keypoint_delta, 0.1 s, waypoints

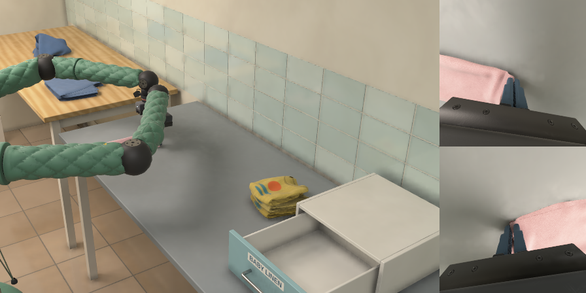R -252 1002 2022, -5 100 -3, -85 -6 -53, 6. L -290 980 2124, 2 100 -5, 85 1 53, 2. Base. Camera 1020, 0 45 89, 100 -1 0

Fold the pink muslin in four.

R494489494504498507512501512 L500501500495499498503499502 B500500500
